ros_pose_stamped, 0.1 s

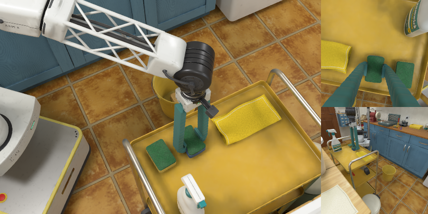R 908 119 836, 0 -1 -100, -65 -76 0, 51. Camera 1022 -369 1963, -19 45 -87, 95 32 -5
pose: {position: {x: 0.9080, y: 0.1190, z: 0.8357}, orientation: {x: 0.937, y: -0.348, z: 0.001, w: 0.002}}
gripper: {position: 0.0512}

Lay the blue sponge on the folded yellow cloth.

pose: {position: {x: 0.9092, y: 0.1196, z: 0.8564}, orientation: {x: 0.937, y: -0.348, z: 0.002, w: 0.002}}
gripper: {position: 0.0499}
